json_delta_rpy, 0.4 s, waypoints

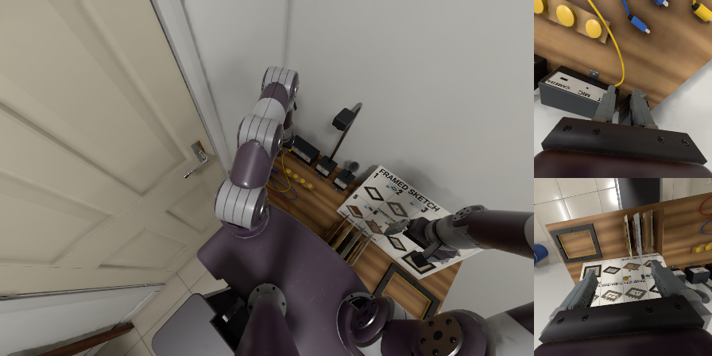R 321 -200 333, 0 0 -100, 0 100 0, 94. L 478 372 98, 21 6 -98, -27 96 0, 28. Base. Camera -11 43 928, 33 30 -90, 67 -74 0

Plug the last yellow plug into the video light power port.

{"right": {"position": {"x": -0.3, "y": -0.2, "z": 0.1}, "rotation": {"roll": 0.1, "pitch": 0.0, "yaw": 0.0}}, "left": {"position": {"x": -51.3, "y": 18.2, "z": 3.8}, "rotation": {"roll": 0.0, "pitch": -0.1, "yaw": 25.1}}, "base": {"forward": 0.0, "left": 0.1, "turn_left": 0.0}}
